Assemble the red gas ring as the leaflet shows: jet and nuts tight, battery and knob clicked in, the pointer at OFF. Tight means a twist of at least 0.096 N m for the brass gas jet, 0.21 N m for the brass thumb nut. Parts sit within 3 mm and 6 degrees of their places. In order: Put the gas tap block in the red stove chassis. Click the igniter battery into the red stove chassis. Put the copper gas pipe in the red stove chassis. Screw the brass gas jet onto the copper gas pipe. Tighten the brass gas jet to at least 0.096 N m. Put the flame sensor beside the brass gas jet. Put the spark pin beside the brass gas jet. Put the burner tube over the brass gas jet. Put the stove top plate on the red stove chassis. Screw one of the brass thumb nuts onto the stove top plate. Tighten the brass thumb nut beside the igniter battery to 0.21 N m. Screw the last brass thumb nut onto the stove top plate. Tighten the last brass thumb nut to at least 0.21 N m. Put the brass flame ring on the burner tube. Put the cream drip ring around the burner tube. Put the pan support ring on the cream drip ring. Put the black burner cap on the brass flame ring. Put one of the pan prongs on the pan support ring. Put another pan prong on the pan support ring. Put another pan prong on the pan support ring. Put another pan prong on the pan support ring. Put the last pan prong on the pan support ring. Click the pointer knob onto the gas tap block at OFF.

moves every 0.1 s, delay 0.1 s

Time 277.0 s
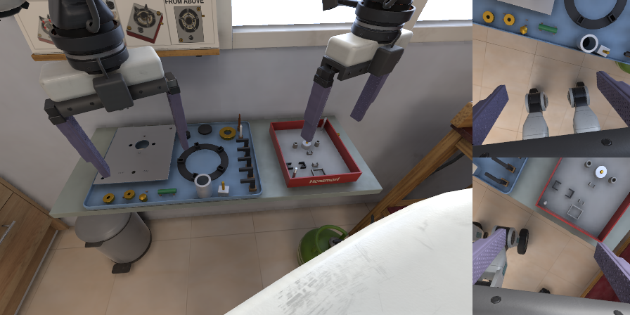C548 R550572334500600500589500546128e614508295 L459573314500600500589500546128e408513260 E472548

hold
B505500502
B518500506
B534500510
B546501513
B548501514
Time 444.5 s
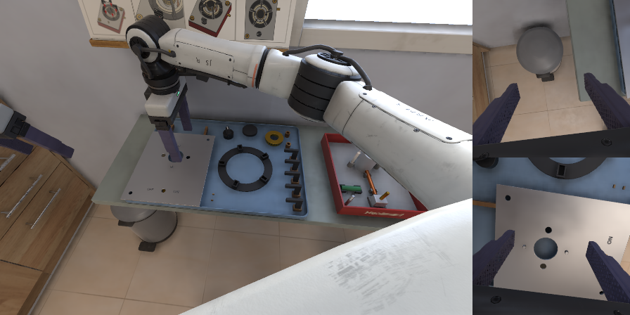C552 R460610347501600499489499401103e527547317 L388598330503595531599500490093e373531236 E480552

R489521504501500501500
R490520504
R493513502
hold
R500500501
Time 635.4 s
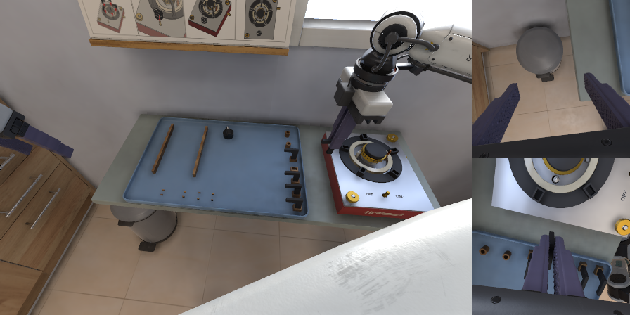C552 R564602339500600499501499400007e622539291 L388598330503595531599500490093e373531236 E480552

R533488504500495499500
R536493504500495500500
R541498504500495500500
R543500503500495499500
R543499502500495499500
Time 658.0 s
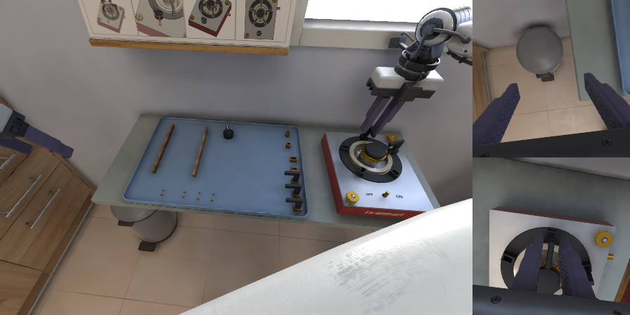C552 R595606357500600501600500490022e624539287 L388598330503595531599500490093e373531236 E480552

R500488500
R500488500
R500491500
R500496500
hold
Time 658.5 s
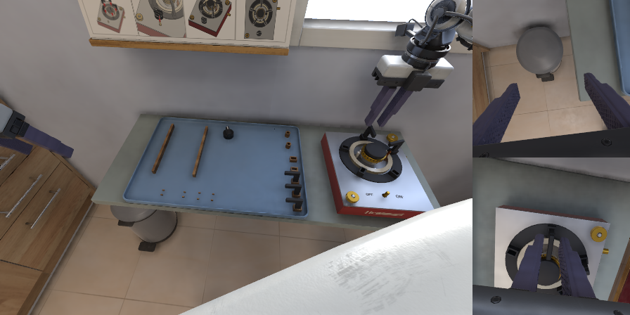C552 R595600357500600500600500490022e624538287 L388598330503595531599500490093e373531236 E480552

hold
R492500495500507500500
R484501490500515499500
R482501489500518499500
R482501489501518500500
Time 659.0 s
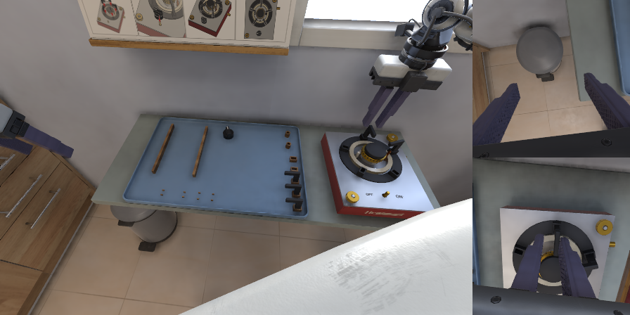C552 R592600355501600500598499479022e624538287 L388598330503595531599500490093e373531236 E480552

R481501489501518500500
R481501489500518500500
R481500489500518500500
R481500489500518500500e500497501
R482500489500518500500
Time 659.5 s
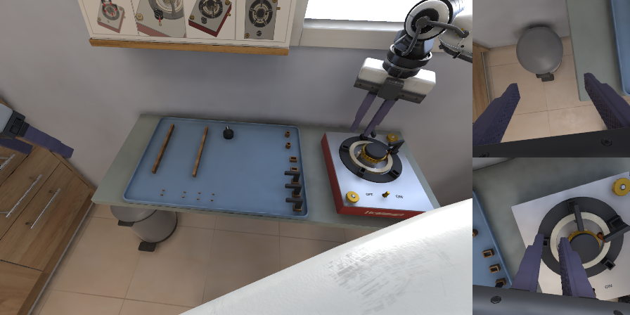C552 R582601349502600501585499447022e624538287 L388598330503595531599500490093e373531236 E480552

R482501489501517500500
R482502488500517500500
R481501488500518500500
R481501489500518500500
R481501489501518500500
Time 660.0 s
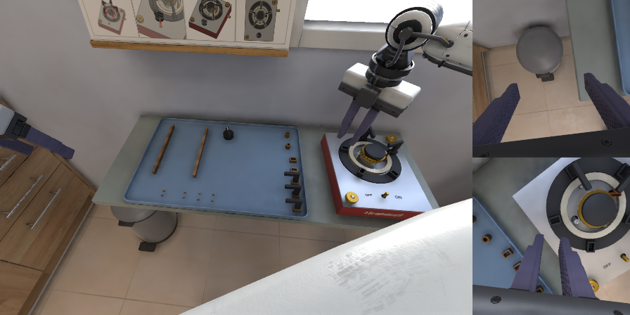C552 R570602342503600502560499420022e623539290 L388599330503595531599500490093e373532236 E480552

R480504489500517500500
R480507488500516500500
R480508488500516499500
R479508488500517499500e491501512
R479508489500517499500
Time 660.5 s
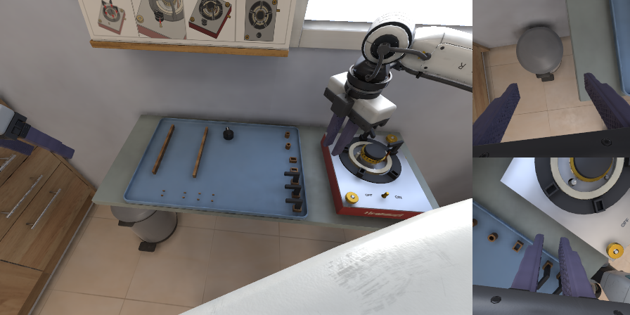C552 R560604336505600501535500406022e620541294 L388599330503595531599500490093e373532236 E480552

R479507489500516499500
R479508488500516499500
R479508488500516500500
R479507488500516500500
R480508489500515499500
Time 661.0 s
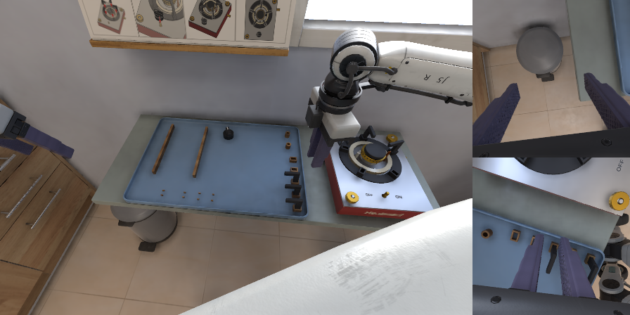C552 R548609329507600500501499400022e612543302 L388598330503595531599500490093e373532236 E480552

R485510494500510499500
R490512499
R493512500
R495512500
R498511500
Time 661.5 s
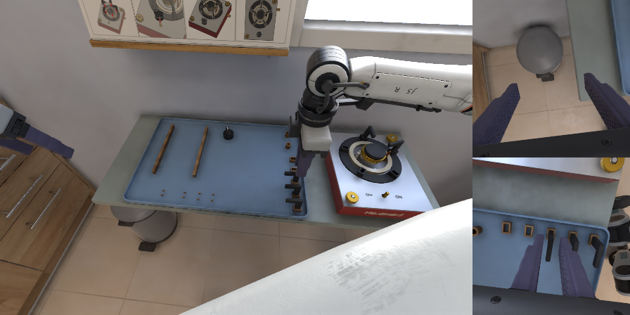C552 R541614327508600499489500401022e608546306 L388598330503595531599500490093e373532236 E480552

R500510501
R501509501
R501509500
R500508499
R500508500
